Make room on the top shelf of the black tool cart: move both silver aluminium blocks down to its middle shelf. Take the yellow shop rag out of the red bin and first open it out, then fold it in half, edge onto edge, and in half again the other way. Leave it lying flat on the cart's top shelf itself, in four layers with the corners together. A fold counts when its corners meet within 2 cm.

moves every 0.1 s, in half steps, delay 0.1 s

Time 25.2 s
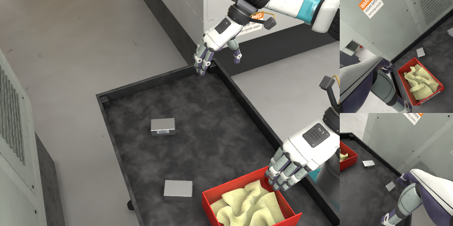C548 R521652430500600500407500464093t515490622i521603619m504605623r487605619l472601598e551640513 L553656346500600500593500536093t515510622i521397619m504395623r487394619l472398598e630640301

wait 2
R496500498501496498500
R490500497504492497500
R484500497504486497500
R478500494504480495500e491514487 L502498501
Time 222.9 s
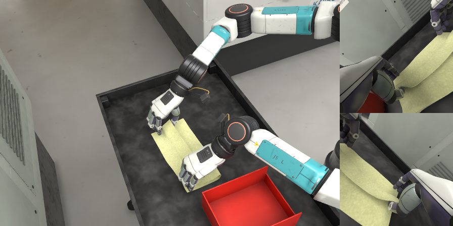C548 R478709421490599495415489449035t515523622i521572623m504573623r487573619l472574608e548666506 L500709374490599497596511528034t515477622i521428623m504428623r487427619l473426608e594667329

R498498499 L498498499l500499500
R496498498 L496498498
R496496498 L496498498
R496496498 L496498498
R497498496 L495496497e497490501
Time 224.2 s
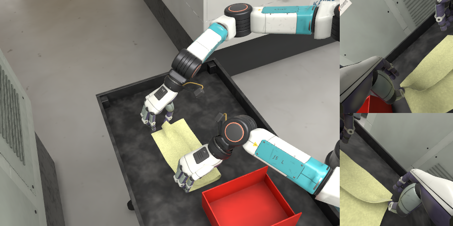C548 R473702422491599495415489449035t515523622i521572623m504573623r487573619l472574608e547663504 L497702370490599498596511528034t515477622i521428623m504428623r487427619l473425608e593662328

R491448509 L503450488
R496442509 L504442491
R498446508 L504444491e500470496
R498456508 L505456494e503472495
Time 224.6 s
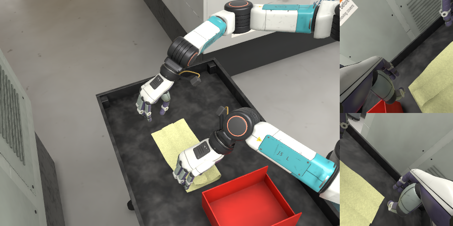C548 R471691424490599495415489449035t515523622i521572623m504573623r487573619l472574608e546659504 L498691367489599498595511528034t515477622i521428623m504428623r487427619l473425608e594657327

R498474504 L504474497
hold
hold
hold
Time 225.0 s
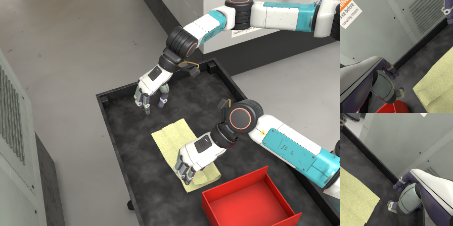C548 R471686424491599495415489449035t515523622i521572623m504573623r487573619l472574608e546658504 L498686366490599497596511528034t515477622i521428623m504428623r487427619l473425608e594655326

R505502498502490501500t500502500i500497500m500497500r500498500 L501502503497510501500t500499500i500501500m500502500r500502500l500503500
R510506498503480504500t500504499i500496499m500498499r500497500l500497500 L503506508496520503500i500499500m500501500r500503500
R512508499502472505500t501511498i500492499m500496499 L505510509495528502500t500493499i500503500m500502500
R513510495502466505500t500501500i500498500m500499500l500499500 L505510512493534501500t500499500i500501500r500501500
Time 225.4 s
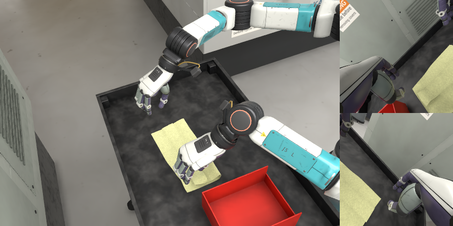C548 R472687424489599495421489440029t515525622i521569623m504570623r487571619l472572608e547659505 L499687367488599496598512517033t515476622i521428623m504429623r487430619l473428608e595656325

R516512494504462506500t500505499i500497500m500498500l500499500e503504508 L506512514493538501500i500499500
R518514495505458507500t499496501i500503500m500500501l501500500e503502508 L507514517493542501500t501493498i500504499m500503499
R518514495505454507500l500499500 L507514517493546501500t500500501i500501500m500501500
R518514495504452506500 L507514517490548502500t500498500
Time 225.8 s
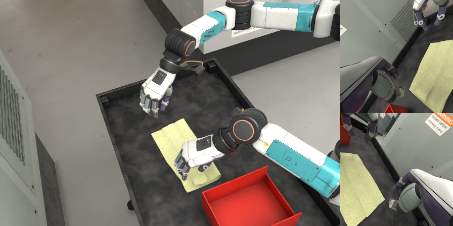C548 R476690423486599495443488419025t515528621i521567623m504569623r487570619l473571608e548660507 L500690371486599494598513486025t516471621i521431622m504432622r487430619l473429608e598658322

R519514494504452506500 L507514517490546502500t500492498i500504500m500502500
R520514496505454507500m500500499l500501500 L507516517492546503500t500502500i500501500m500499500e504502495
R520516496505454507500 L508516515493548501500
R518516495505452507500 L506514514491548500500i500498500
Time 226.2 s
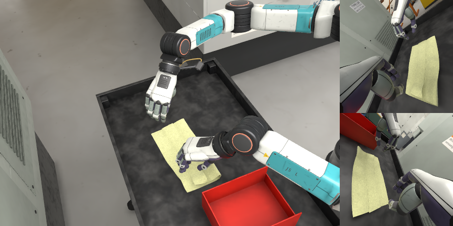C548 R480694422483598493477489403028t515526622i521569623m504569623r487570619l472571608e547663505 L501694374482598493586512451022t516469621i521433623m504432623r487430619l473429608e599659322

R519516494505452507500 L507516517490546502500
R518514495505454507500 L507514517492546503500
R517514497505456507500 L506512516492544503500
R516512494504458506500 L506514516493540501500
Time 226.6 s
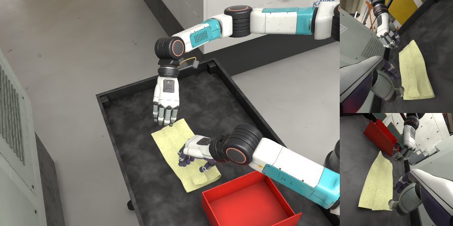C548 R483697421481598490513492401028t515526622i521569623m504569622r487570619l472572608e546665501 L502697378479597493564509423028t515474622i521431623m504431623r487430619l473429608e597662324

R513514495504464506500 L505514512493536501500
R512514497505472504500e494498484 L505514509493530501500
R509520500503480504500e495500488 L505520509496522500500
R507526499501484503500 L504526506497514501500
